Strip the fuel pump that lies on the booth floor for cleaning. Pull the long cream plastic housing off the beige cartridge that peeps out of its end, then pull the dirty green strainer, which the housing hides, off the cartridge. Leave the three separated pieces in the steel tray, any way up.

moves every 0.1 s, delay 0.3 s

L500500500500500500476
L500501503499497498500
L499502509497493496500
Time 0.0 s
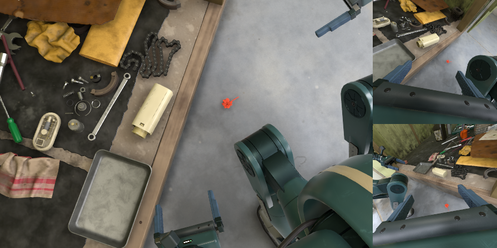C579 R568673347421545459462516591110e662649315 L500690243489564576596487525110e474586197

L496504518495487492500
L494507525492481489500
L494508530491476486500
L495508532490474486500
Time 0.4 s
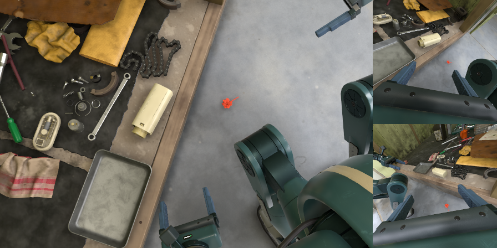C579 R568673347421545459462515591110e662649315 L500691246486567573593484532086e474586197

L495508532491472487500
L494508533491471488500
L493509534491468489500
L493509535492467490500
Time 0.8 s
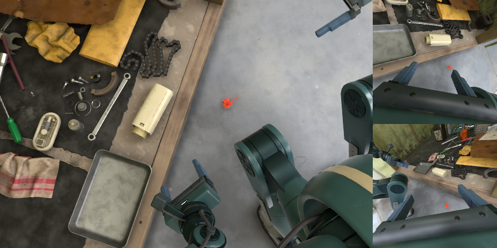C579 R568673347421545459462515591110e662649315 L497694257478577559576476561086e475590196

L494510534492466491500
L494509535492465494500
L494509535493464496500
L493508536494464499500
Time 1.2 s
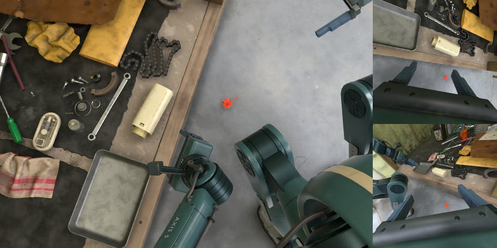C579 R568673347421545459462515591110e662649315 L495697272469588537537476590086e480609197

L493508535494464501500
L493507536494464503500
L493507536495464505500
L494507535495465508500
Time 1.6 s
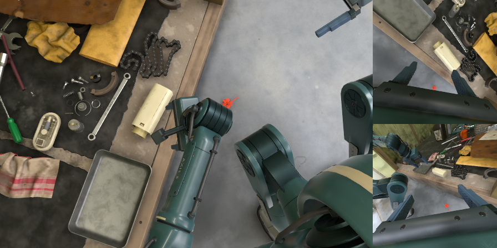C579 R568673347421545459462515591110e662649315 L493701287462592509486485598086e490634212

L494507535496467510500
L495506534496469510500
L495504528496473510500
L497503521497479508500
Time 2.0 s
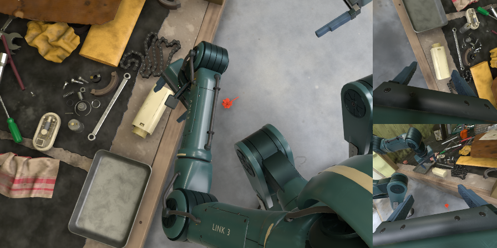C579 R568673347421545459462515591110e662649315 L491705304458588477435489575086e503647239

L497503514499487506500
L498502507500494503500
hold
hold
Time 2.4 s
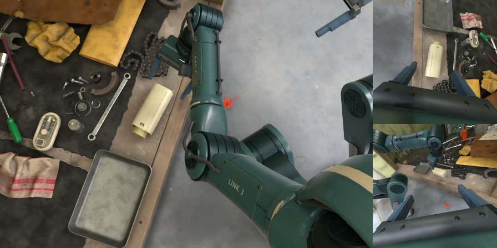C579 R568673347421545459462515591110e662649315 L490706314458581459416483551086e513645263

hold
R500503500e500503500 L500504499e499503499
R500511500e500511500 L500511500e499510499
R500519500e500518500 L500519500e500518500
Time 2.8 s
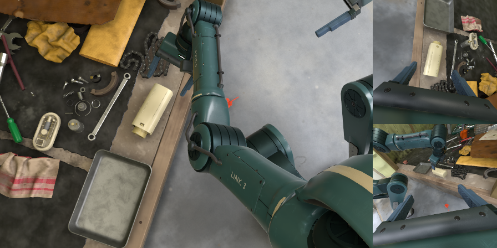C579 R568673348421545459462515591110e662649315 L489707316458580456414481547086e514644267

R500524500e500522500 L500523500e500522501
R500523500e500522500 L500523500e500522500
R500520500e500522500 L500520500e499522499
R500512500e500515500 L500512500e499516499
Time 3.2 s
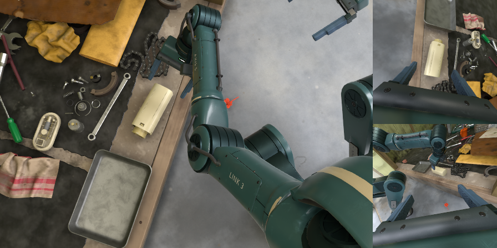C579 R568679347421545459462515591110e662653315 L489712316458580457414481547086e514648267

hold
hold
R500500500
hold
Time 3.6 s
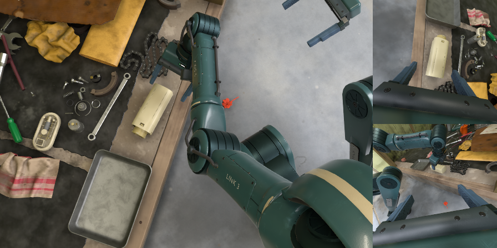C579 R568686347421545459462516591110e662662315 L490719316458580456414481547086e514656267

hold
L496504498500500500503
L492510495
L486517491500500500495
L483521488
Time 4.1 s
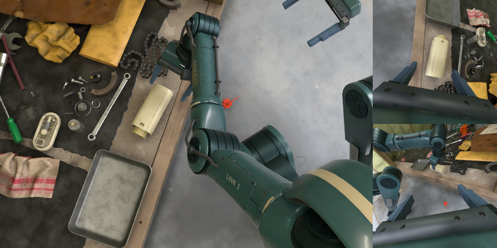C579 R568686347421545459462515591110e662662315 L489719316458580457414481547086e514656267

L482524486
L484526486
L487523487
L489520489
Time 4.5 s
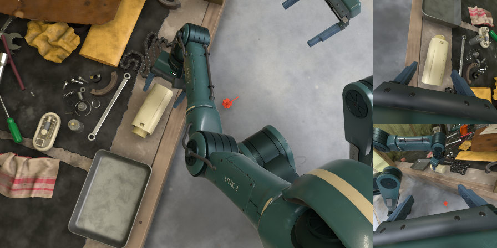C579 R568686347421545459462516591110e662662315 L483726312458580456414481547084e513656266

L492515492
L494512494
L497506497
L499502499
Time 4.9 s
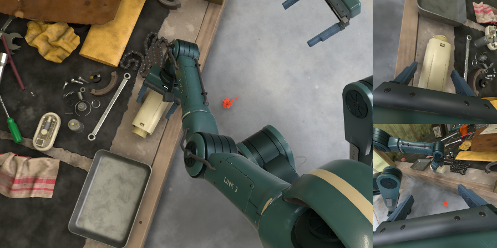C579 R568686347421545459462516591110e662662315 L478736306458580456414481547084e512656265

hold
L500500500500500500460
L500500500500500500460
L500500500500500500460
L500500500500500500460
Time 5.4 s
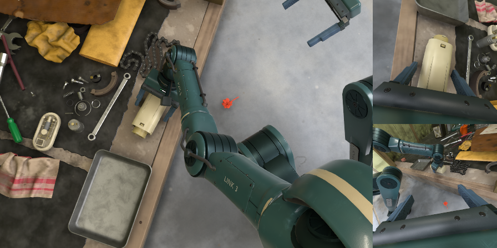C579 R568686347421545459462515591110e662662315 L477738305458580457414481547084e513656266

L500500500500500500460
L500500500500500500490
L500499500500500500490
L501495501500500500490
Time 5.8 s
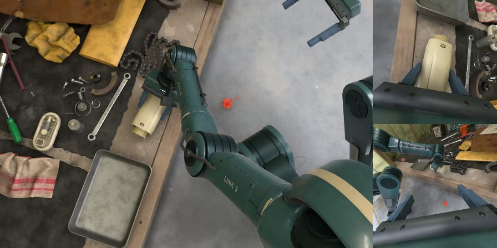C579 R568686347421545459462515591110e662662315 L477738305458580457414481547064e513656266

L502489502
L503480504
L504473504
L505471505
